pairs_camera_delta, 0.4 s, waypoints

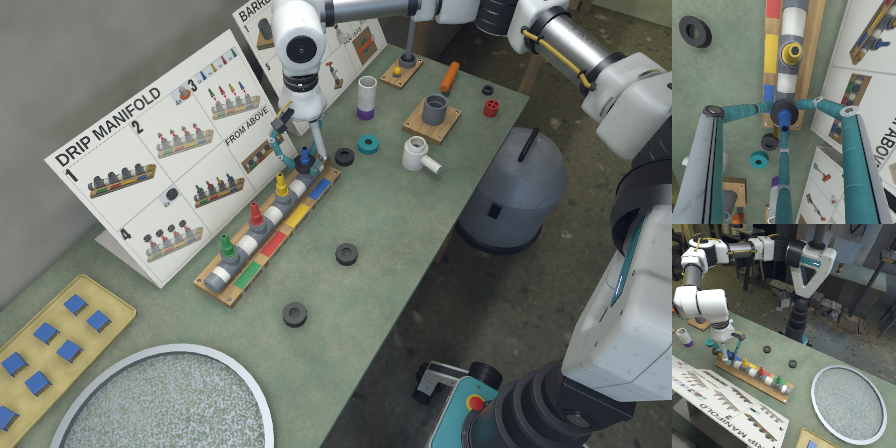R -61 -126 995, -1 57 82, -56 -68 47, 37, tips 0 -25 199, 23 12 199, -20 13 199. Base. Camera 827, 1 -57 -82

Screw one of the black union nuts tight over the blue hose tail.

position x=-1 y=+2 z=+1 rotation rx=-0.1 ry=+35.7 rz=+51.3 grip=-15 thumb thumb_x=+1 thumb_y=+12 thumb_z=-3 index index_x=-18 index_y=-9 index_z=-5 middle middle_x=+15 middle_y=-9 middle_z=-5 | base forward=+0 left=+0 turn_left=+0.0
